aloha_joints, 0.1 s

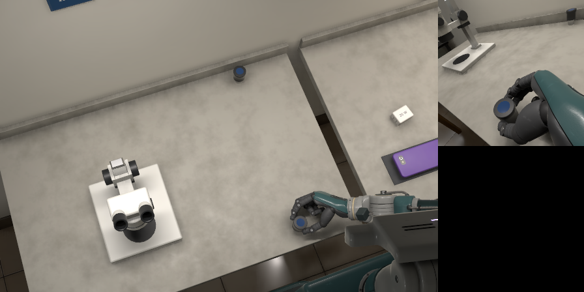R joints 10 62 -70 110 10 7 88, 296 -52 844, -21 79 -57, 97 26 1, 31, tips 15 21 124, 24 67 125, 7 67 125, -10 40 65, -21 39 59. Torso joints 808. Base. Camera 50 321 2373, 32 -15 -94, -35 -94 3
[0.170, 1.075, -1.217, 1.916, 0.179, 0.120, 1.541, 0.32, 0.015, 0.021, 0.124, 0.024, 0.067, 0.125, 0.007, 0.067, 0.125, -0.010, 0.040, 0.065, -0.021, 0.039, 0.059, 0.808, 0.000, 0.000, 0.000]

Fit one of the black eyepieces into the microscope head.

[0.188, 1.102, -1.221, 1.970, 0.184, 0.095, 1.547, 0.16, 0.016, 0.038, 0.121, 0.023, 0.061, 0.124, 0.006, 0.060, 0.123, -0.010, 0.040, 0.062, -0.020, 0.039, 0.056, 0.808, 0.000, 0.000, 0.000]
